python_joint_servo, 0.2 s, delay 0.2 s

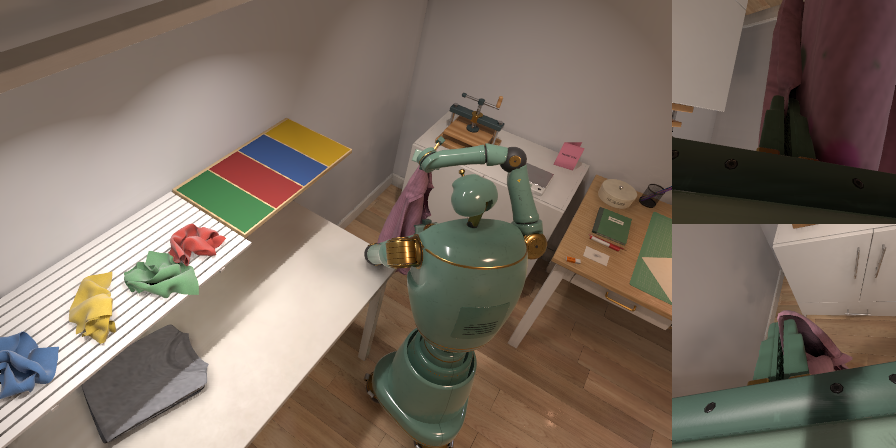R joints 160 -8 -111 88 127 -103 148, 537 38 1154, 77 -29 -57, -44 -89 -13, 3. L joints 54 8 -77 104 26 -119 -61, 533 -12 768, 82 7 -57, -8 100 0, 3. Torso joints 205. Base. Camera -927 742 2302, 69 -17 -70, -16 -98 8
right.servo_j([2.797, -0.135, -1.936, 1.530, 2.221, -1.806, 2.585])
right.gripper.move(0.003)
left.servo_j([0.944, 0.137, -1.345, 1.814, 0.449, -2.077, -1.065])
left.gripper.move(0.003)
torso.move(0.205)
base.move(0.000, 0.000, 0.000)

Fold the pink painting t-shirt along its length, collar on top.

right.servo_j([2.798, -0.136, -1.936, 1.530, 2.222, -1.807, 2.586])
right.gripper.move(0.004)
left.servo_j([0.995, 0.148, -1.396, 1.814, 0.508, -2.094, -1.002])
left.gripper.move(0.005)
